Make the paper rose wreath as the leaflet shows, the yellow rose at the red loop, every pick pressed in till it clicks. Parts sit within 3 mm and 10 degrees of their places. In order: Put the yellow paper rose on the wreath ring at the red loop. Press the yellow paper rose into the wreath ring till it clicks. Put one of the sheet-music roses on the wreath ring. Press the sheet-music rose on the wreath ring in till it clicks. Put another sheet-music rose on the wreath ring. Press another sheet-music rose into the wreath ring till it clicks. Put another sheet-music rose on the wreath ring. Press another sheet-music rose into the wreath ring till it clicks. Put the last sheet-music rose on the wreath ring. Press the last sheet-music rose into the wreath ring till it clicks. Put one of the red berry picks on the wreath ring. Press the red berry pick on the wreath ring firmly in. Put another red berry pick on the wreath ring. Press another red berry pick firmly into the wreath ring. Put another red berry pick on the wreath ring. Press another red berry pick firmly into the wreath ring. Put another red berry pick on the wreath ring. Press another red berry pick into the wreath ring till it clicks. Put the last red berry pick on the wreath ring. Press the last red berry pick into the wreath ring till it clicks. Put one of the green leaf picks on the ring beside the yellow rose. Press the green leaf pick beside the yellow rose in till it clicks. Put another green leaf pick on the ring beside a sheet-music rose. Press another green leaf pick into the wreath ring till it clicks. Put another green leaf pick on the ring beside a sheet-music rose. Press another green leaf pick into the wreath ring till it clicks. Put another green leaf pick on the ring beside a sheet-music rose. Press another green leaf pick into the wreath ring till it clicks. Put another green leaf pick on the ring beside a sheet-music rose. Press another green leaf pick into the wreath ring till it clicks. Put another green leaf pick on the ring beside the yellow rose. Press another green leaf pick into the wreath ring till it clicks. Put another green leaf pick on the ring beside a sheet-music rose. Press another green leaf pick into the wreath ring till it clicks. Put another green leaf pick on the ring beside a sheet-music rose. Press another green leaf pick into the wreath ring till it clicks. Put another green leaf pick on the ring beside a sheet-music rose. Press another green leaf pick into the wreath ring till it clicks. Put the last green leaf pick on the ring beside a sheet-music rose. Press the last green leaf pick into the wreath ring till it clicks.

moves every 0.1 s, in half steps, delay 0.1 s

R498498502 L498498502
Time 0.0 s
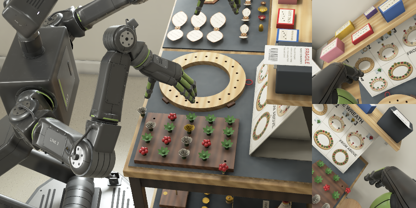C542 R486730507500600500600500495096t515488623i521606624m504606625r487607622l472604602e437732458 L523719587500600500400500504096t515512623i521394624m504394625r487393622l472396602e462721631

B498498495
B494493483
B489486467
B484480451
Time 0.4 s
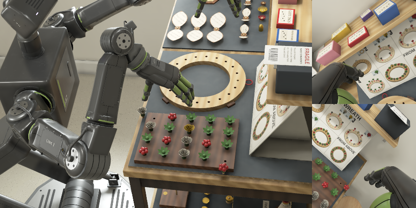C542 R481730500499600499600501490096t515488623i521606624m504606625r487607622l472604602e429732452 L522719578500600499400500509096t515512623i521394624m504394625r487393622l472396602e462721624

B479475440
B477472434
B476472432
B477474435
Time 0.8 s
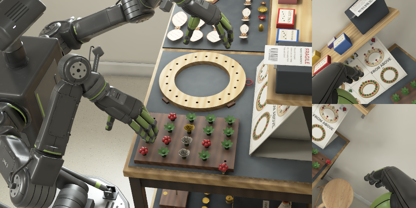C542 R458730473499600500597500474096t515488623i521606624m504606625r487607622l472604602e404732438 L511718542500600500403500526096t515512623i521394624m504394625r487393622l472396602e461721603

B480477442
B484481454
B490487469
B495494485
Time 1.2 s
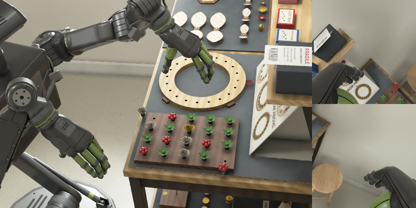C542 R432730452500600500591500459096t515488623i521606624m504606625r487607622l472604602e372732425 L496718512500600500409500541096t515512623i521394624m504394625r487393622l472396602e457721579

R503498505
hold
hold
hold
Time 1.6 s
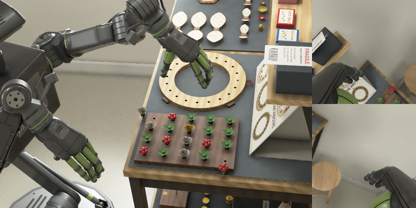C542 R431730452499600500591501458096t515488623i521606624m504606625r487607622l472604602e367732424 L496719511500600500409500542096t515512623i521394624m504394625r487393622l472396602e456721575

hold
hold
hold
hold
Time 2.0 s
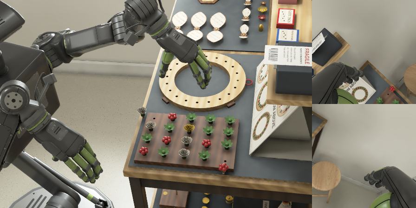C542 R430730451499600500590500457096t515488623i521606624m504606625r487607622l472604602e366732424 L495718510500600500409500542096t515512623i521394624m504394625r487393622l472396602e456721575

R500496503 L500496503
R497490502e500492500 L498490504e500492500
R498478504e500482500 L497478502e500482500
R500466503e500470500 L498468504e500470500
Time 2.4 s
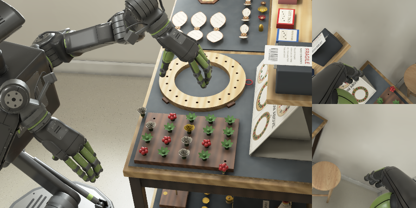C542 R430728451499600500590501457096t515488623i521606624m504606625r487607622l472604602e366732424 L495717510500600500409500542096t515512623i521394624m504394625r487393622l472396602e455720575

R500458503e501462502 L500458503e499462498
R500450503e504456502 L500450503e497454495
R500448503e504454502 L497448502e497452495
R498454504e501458502 L498454504e499458498
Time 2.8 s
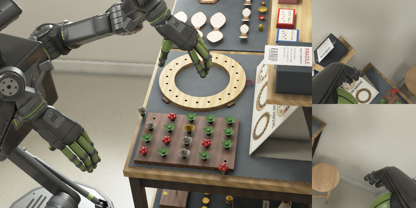C542 R430719451499600500590501457096t515488623i521606624m504606625r487607622l472604602e367723424 L495708510500600500409500542096t515512623i521394624m504394625r487393622l472396602e455712574

R498458504e500460500 L500458503e500460500
R500458503e500460500 L500458503e500460500
R500456503e500460500 L500456503e500458500
R498456504e500458500 L498456504e500458500
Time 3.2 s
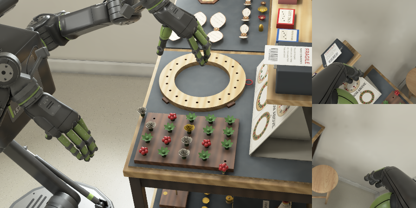C542 R430710451499600500590501457096t515488623i521606624m504606625r487607622l472604602e367714425 L495698510500600500409500542096t515512623i521394624m504394625r487393622l472396602e455702574

R498454504e500458500 L498456504e500458500
R498458504e500460500 L498458504e502460499
R500456503e503460500 L500456503e499458498
R500458503e500460500 L500458503e500460500
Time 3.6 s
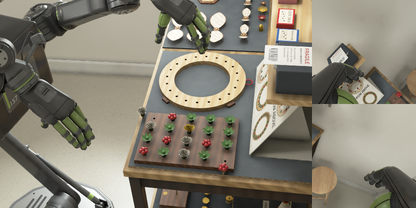C542 R430700451499600500590501457096t515488623i521606624m504606625r487607622l472604602e367705425 L495689510500600500409500542096t515512623i521394624m504394625r487393622l472396602e455693574

R500456503e500458500 L498456504e499460498
R497460502e500462500 L498460504e502464499
R498456504e503460500 L498458504e499460498
R498458504e503462500 L498460504e500462500
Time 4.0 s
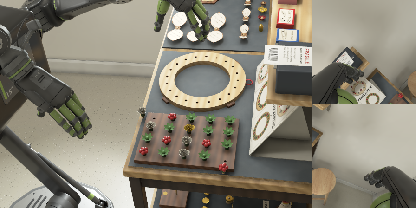C542 R430690451499600500590501457096t515488623i521606624m504606625r487607622l472604602e367694425 L495679510500600500409500542096t515512623i521394624m504394625r487393622l472396602e455682574

R498458504e503462500 L498458504e499460498
R500460503e500462500 L500460503e500462497
R500464503e499464498 L500464503e503466500
R498474504e498472497 L498474504e507474503
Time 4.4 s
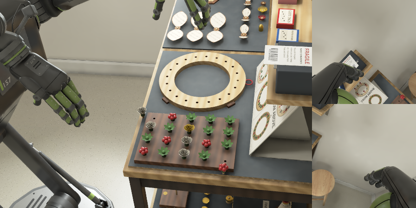C542 R430683451499600500590501457096t515488623i521606624m504606625r487607622l472604602e367687425 L495672510500600500409500542096t515512623i521394624m504394625r487393622l472396602e455675574

R498484504e499484498 L498484504e504484502
hold
hold
hold
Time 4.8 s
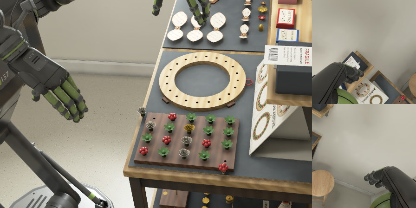C542 R430681451499600500591501457096t515488623i521606624m504606625r487607622l472604602e366683424 L495670510500600500409500542096t515512623i521394624m504394625r487393622l472396602e456671575

hold
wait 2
Li498500500m500512501r500507501l500501501
Li496500500m500543488r500533498l502518507
L498498504i495500500m501559464r502562474l505549500
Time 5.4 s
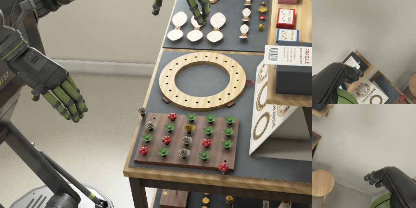C542 R430681451499600500590501457096t515488623i521606624m504606625r487607622l472604602e366683424 L495669510500600500409500542096t515512623i521394624m504396626r487394622l472396602e456671575

Lm502545454r502556453l507563474
Li498500500m502521464r503533451l505545454
Lm501505484r502508471l503517458
Lm501502493l500501479
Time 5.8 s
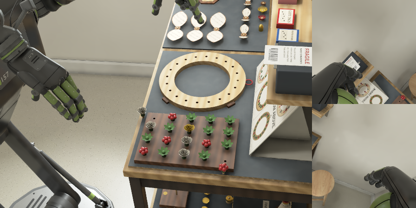C542 R430680451499600500590501457096t515488623i521606624m504606625r487607622l472604602e366683424 L495669510500600500409500542072t515512623i516396624m506455582r490459580l478461582e456671575

Lm500501496l501500496
L499506506500498500500t500490501i499510501m500500497r500499496l501500498
L498526511500492500500t500488501i499511501e510514522
L499552520499486498500t500487501i500513501l500499498e520526540
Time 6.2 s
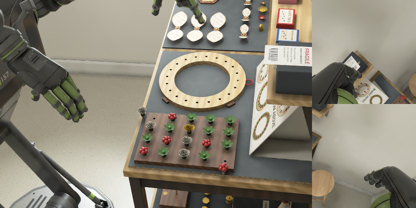C542 R430680451499600500590501457096t515488623i521606624m504606625r487607622l472604602e366683424 L495670510500600500409500542069t515510624i515397625m506457575r490461569l479462562e456672575

L501576529499478498500t500488500i500513500e524538549
L500592532500474500500t500487500i500513500e520536554
L500598532500474500500t500487500i500512500e517534552
L498600533500474500500t500494500i500505500m500500499e515542543
